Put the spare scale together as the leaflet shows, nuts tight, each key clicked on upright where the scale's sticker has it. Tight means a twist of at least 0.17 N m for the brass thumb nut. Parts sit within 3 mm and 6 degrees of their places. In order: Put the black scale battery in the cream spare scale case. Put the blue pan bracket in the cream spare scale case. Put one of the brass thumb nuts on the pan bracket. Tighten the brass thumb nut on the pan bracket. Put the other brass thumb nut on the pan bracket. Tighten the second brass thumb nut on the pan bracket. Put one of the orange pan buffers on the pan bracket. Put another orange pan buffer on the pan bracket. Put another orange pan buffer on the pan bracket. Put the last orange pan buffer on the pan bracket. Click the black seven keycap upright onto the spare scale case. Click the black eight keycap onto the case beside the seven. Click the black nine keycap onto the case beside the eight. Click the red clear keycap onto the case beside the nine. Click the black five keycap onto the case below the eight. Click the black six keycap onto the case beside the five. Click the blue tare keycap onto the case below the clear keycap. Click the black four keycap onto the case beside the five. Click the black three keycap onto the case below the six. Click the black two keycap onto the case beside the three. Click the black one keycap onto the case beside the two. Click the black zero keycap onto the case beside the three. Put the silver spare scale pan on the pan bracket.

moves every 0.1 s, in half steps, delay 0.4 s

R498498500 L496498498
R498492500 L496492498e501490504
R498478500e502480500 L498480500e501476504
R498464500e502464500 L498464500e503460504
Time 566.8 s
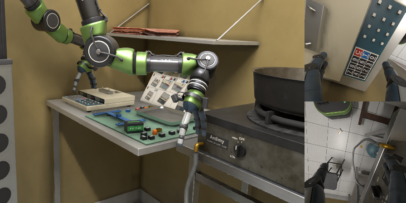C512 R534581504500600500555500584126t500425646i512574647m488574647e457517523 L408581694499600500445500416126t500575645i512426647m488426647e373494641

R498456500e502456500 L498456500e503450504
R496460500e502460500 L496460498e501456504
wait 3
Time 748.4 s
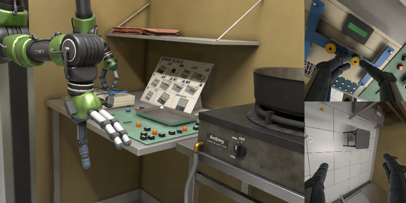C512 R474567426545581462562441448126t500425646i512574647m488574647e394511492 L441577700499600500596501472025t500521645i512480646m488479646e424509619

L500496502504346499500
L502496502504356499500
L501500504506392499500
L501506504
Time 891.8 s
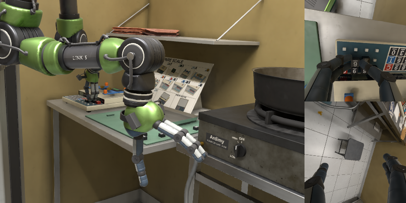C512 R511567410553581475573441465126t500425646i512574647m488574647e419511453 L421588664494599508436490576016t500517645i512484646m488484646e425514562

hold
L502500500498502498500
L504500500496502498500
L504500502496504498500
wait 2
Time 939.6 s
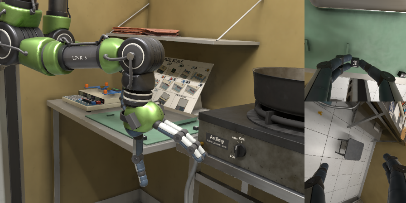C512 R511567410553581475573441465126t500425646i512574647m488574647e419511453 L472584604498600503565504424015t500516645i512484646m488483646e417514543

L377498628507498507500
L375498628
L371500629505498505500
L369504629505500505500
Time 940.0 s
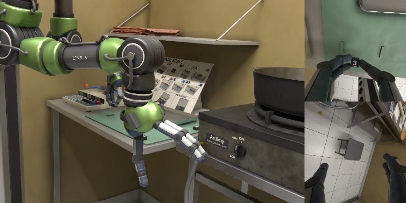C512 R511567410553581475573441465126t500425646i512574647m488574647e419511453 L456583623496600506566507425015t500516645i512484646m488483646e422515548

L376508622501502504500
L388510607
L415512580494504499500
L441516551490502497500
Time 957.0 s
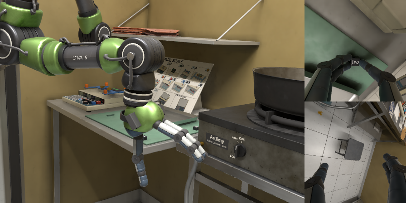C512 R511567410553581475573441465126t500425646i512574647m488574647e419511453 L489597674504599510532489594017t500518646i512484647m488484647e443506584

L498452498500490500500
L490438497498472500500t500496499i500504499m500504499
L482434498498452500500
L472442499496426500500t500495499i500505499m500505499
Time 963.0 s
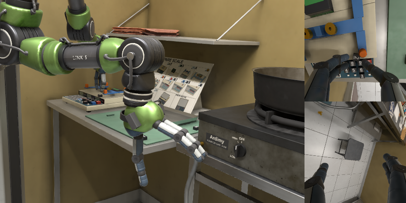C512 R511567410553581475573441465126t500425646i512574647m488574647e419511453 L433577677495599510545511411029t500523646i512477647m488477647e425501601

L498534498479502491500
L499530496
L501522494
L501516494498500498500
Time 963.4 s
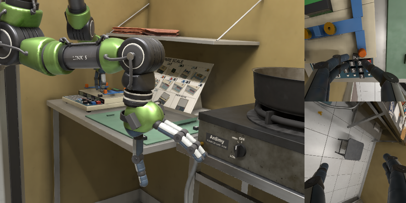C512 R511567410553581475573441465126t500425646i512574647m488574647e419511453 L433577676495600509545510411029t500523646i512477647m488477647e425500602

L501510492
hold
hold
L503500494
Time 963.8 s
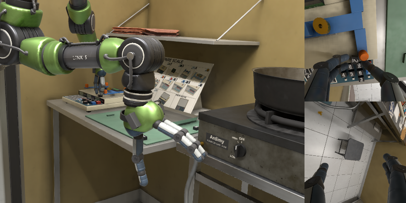C512 R511567410553581475573441465126t500425646i512574647m488574647e419511453 L432583677499600499544500410029t500523646i512477647m488477647e424493611

hold
Lt500495500i500505500m500505500
Li500506500
L503498494t500495500i500506500m500505500
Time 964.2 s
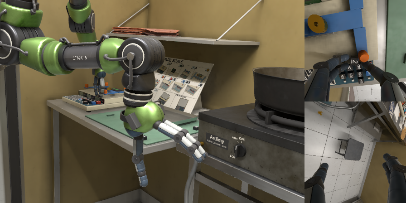C512 R511567410553581475573441465126t500425646i512574647m488574647e419511453 L432584676500600499544499410029t500523646i512477647m488477647e424493612

Lt500494500i500506500m500506500
Lt500498499i500502499m500501499
Lt500496498i500504498m500503498
Lt500493497i500506498m500505498
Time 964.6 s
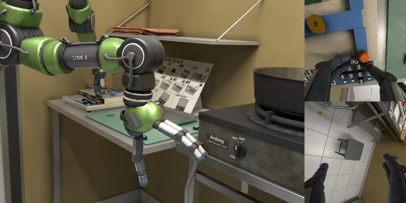C512 R511567410553581475573441465126t500425646i512574647m488574647e419511453 L432584676500600499544499410021t500519646i512481647m488481647e424493612

Li500506498
hold
Li500507497
Lt500494498i500508497
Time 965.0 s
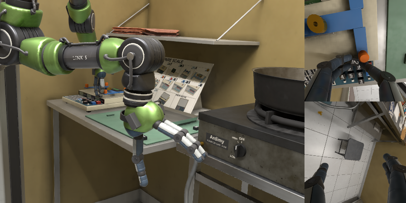C512 R511567410553581475573441465126t500425646i512574647m488574647e419511453 L432584676500600499544499410016t500517645i512484646m488484646e424493612

hold
hold
L497492494
L493486495502500502500t500496499i500507498m500499501
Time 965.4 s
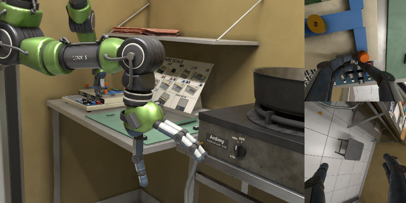C512 R511567410553581475573441465126t500425646i512574647m488574647e419511453 L432584676500600499544499410013t500515645i512484646m488487645e424493612

L495474495511500505500m500501500
L499462496523500511500t500499500i500505499m500499500
L499458492525488513500t500498499m500500499
L495460491521474513500t500496499i500506498m500501500
L487470488509450507500i500507498m500502500
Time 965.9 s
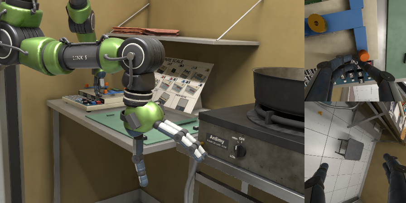C512 R511567410553581475573441465126t500425646i512574647m488574647e419511453 L432584676500600499544500410012t500515645i512484646m488487645e424493611

L479482487502426500500t500495498
L472492484497406496500t500494498i500508497m500503499
L468500482495392493500
L464504479495386493500t500493498i500509497m500504499
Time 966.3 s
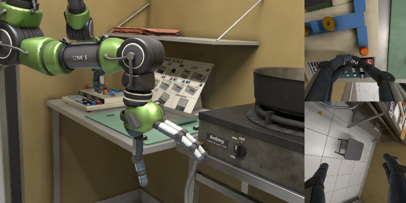C512 R511567410553581475573441465126t500425646i512574647m488574647e419511453 L431578676494599510548512413013t500516645i512484647m488487645e424501600

L465506475497384492500
L465508475499382492500m500504499
L465510475501382490500
L465514475501382490500
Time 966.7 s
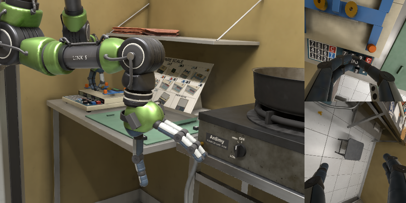C512 R511567410553581475573441465126t500425646i512574647m488574647e419511453 L427576674490599507580512441012t500515645i512484647m488488646e422505594

L465516475503384490500
L467520478503388490500
L468524478505396493500
L474528483505412495500
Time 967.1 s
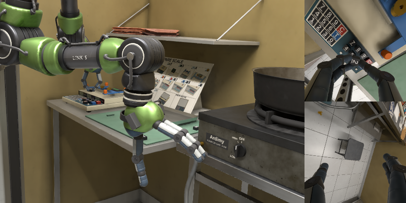C512 R511567410553581475573441465126t500425646i512574647m488574647e419511453 L420577671493600499600507507012t500515645i512485647m488488646e419510582

L484530486504434497500
L491530491504456499500
L497528494
L499524496
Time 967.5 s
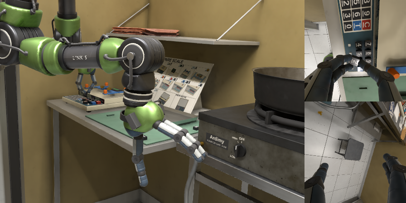C512 R511567410553581475573441465126t500425646i512574647m488574647e419511453 L415580668499600498582502557012t500515645i512485647m488488646e419512573

L498518498
L500512498
L500508498
hold
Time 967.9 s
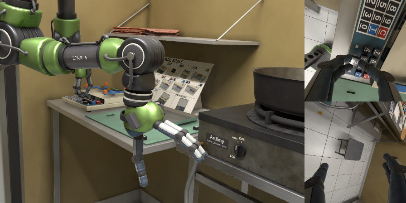C512 R511567410553581475573441465126t500425646i512574647m488574647e419511453 L412585666501600500561500579012t500515645i512484647m488488646e419513568

hold
hold
hold
L504504497
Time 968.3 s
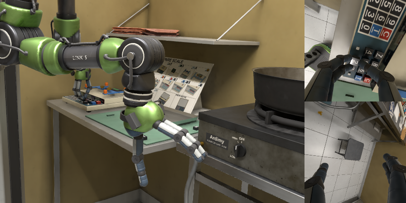C512 R511567410553581475573441465126t500425646i512574647m488574647e419511453 L412587666501600500561499579012t500515645i512484647m488489646e419513568

L504510497
L505512495
hold
hold
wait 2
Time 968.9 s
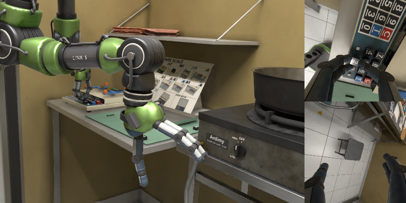C512 R511567410553581475573441465126t500425646i512574647m488574647e419511453 L412588666501600500561499579012t500515645i512484647m488489646e419513568

Lt500496499i500505498m500502499
Lt500499500i500501500m500501500
Lt500501500i500499500m500499500
Lt500503500i500498500m500497500
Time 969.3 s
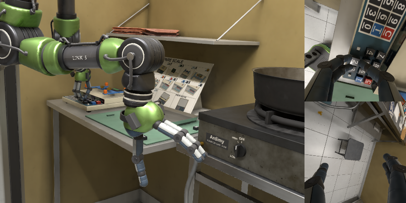C512 R511567410553581475573441465126t500425646i512574647m488574647e419511453 L412588666501600500561499579011t500515645i512484647m488489645e419513568

Lt500505500i500497499m500495500
Li500497499
Lt500506501i500497500m500495501
Lt500507501i500499500m500495501
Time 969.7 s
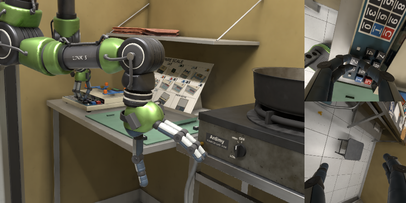C512 R511567410553581475573441465126t500425646i512574647m488574647e419511453 L412588666501600500561499579012t500515645i512482647m488489645e419513568

L502500498500510502500t500508502m500495502
L500494500500532502500t500508502m500495502
L500490500500544500500t500500502i500508500m500499502
L502490502500536500500i500510500m500502501
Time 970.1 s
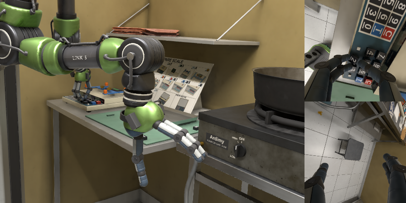C512 R511567410553581475573441465126t500425646i512574647m488574647e419511453 L412589666501600500561499579016t500516644i512479647m488486644e419513568

L502494500500522500500t500496500i500505500m500504500
L500500498t500495500i500505500m500505500
L500504496t500495500m500505500
L500506496t500499500i500502500m500501500
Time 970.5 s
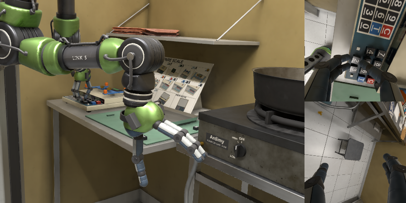C512 R511567410553581475573441465126t500425646i512574647m488574647e419511453 L411588666500600500569500572022t500520645i512481647m488482646e419513569

L502506496t500495498i500505498m500503499
Lt500498500i500501500m500501500
Lt500495499i500503499m500503499
L504502499t500494498i500505499m500505499
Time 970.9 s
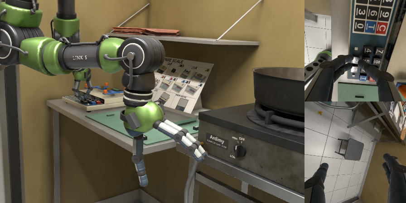C512 R511567410553581475573441465126t500425646i512574647m488574647e419511453 L411588666500600500576500565009t500514646i512489647m488488646e418513571

Lt500493497i500506498m500506498
hold
Lt500494498i500505498m500505498
Lt500495498
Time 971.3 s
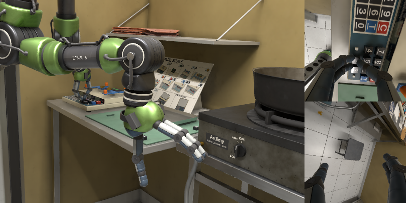C512 R511567410553581475573441465126t500425646i512574647m488574647e419511453 L411588666500600500576500565005t500511645i512490646m488488646e418513571

hold
L502502498500496500500t500496498i500504498m500504498
L502502498500490500500
L502502498500484500500
L502502498500482500500t500494497i500505498m500505498
L502502496500484500500t500493497i500506498m500506498
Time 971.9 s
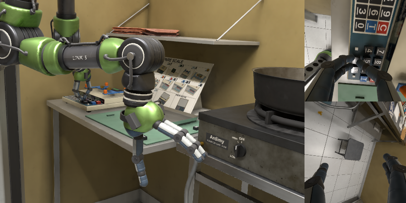C512 R511567410553581475573441465126t500425646i512574647m488574647e419511453 L411588666500600500576500565005t500511645i512490647m488488646e418513571

L502502496500488500500
L504502497500492500500
hold
hold
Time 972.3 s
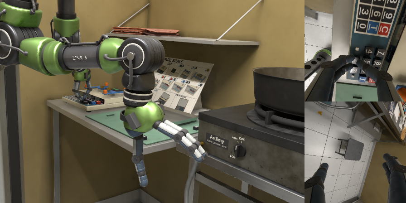C512 R511567410553581475573441465126t500425646i512574647m488574647e419511453 L411588666500600500571500571005t500511645i512490646m488489646e419513570

hold
hold
L502504498
L502506496
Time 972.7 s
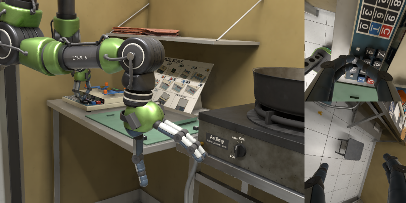C512 R511567410553581475573441465126t500425646i512574647m488574647e419511453 L411588666501600500568500574005t500511644i512490646m488489646e419513569

L502508498
L502510498
L502512498
L504514499
hold
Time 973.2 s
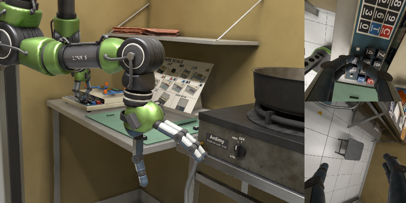C512 R511567410553581475573441465126t500425646i512574647m488574647e419511453 L411588666500600500567500574005t500511644i512490646m488489646e419513569

hold
hold
L504504499
L504496499t500497499i500503499m500503499
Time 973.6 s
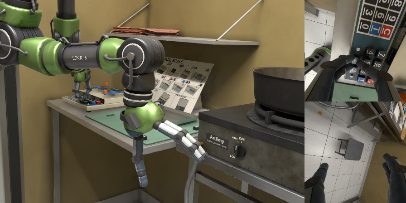C512 R511567409553581475573441465126t500425646i512574647m488574647e419511453 L411589666501600500567500574005t500511644i512490646m488489646e419513569

L507484493500502500500t500506501i500494500m500495500
L514470484502506500500t500512501i500488500m500490500
L531462462502516500500t500512501i500488500m500489500
L548462436502528498500
L573468402500544498500
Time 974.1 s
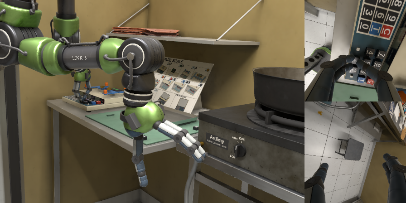C512 R511567410553581475573441465126t500425646i512574647m488574647e419511453 L411589666500600500567500574005t500511644i512490646m488488646e419513569

L592476378500556496500
L606484362500564496500
L613490355500566496500
L615494351500568496500
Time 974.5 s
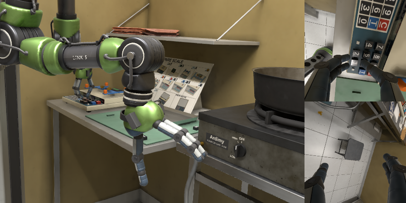C512 R511567410553581475573441465126t500425646i512574647m488574647e419511453 L416583660501600501574499567028t500523645i512478646m488478646e421514561

L614496349499568496500
L614498349499570496500
L616502349497570496500
L620504350497570496500
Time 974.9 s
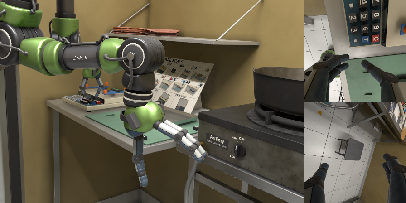C512 R511567410553581475573441465126t500425646i512574647m488574647e419511453 L432580640502600501592498540029t500523645i512478646m488477646e423514543

L620504350497570496500
L618508347497568496500
L614512345495568493500
L612516345495568493500
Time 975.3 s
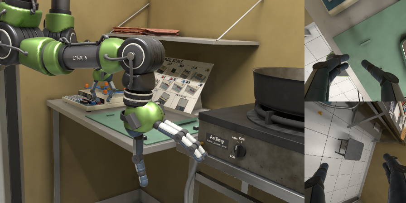C512 R511567410553581475573441465126t500425646i512574647m488574647e419511453 L447580620503600500600497509029t500523645i512478646m488477646e421513532

L610518344497568494500
L606518346497566494500
L602520347497564494500
L597524357497558494500
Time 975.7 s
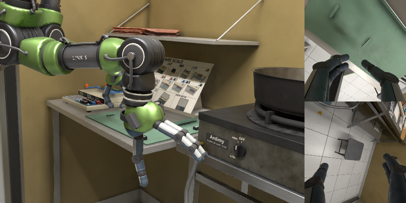C512 R511567410553581475573441465126t500425646i512574647m488574647e419511453 L465581597504600497596495473029t500523645i512478646m488477646e410510525

L591528370497552494500
L574530394499540496500
L556530422499530496500
L534526450498518498500
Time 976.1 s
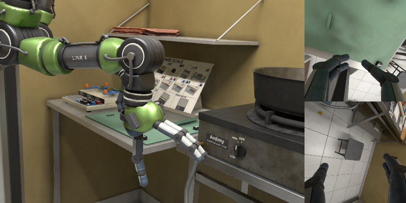C512 R511567410553581475573441465126t500425646i512574647m488574647e419511453 L481583574505600494581493441029t500523645i512478646m488477646e400510533

L522522470498510498500
L514518484498506498500
L509514491
L507510495
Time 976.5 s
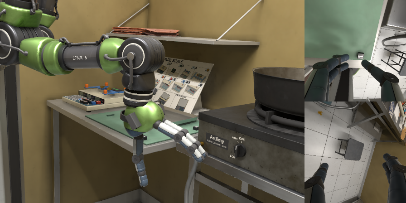C512 R511567410553581475573441465126t500425646i512574647m488574647e419511453 L493587556506600493564491423029t500523645i512478646m488477646e401512543

L502510496
hold
hold
hold
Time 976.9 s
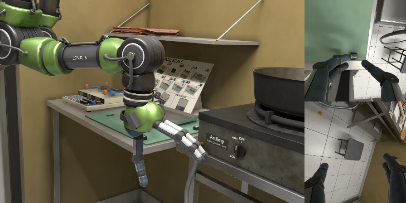C512 R511567410553581475573441465126t500425646i512574647m488574647e419511453 L495590553506599492560489420029t500523645i512478646m488477646e404513545

hold
hold
hold
L502504498
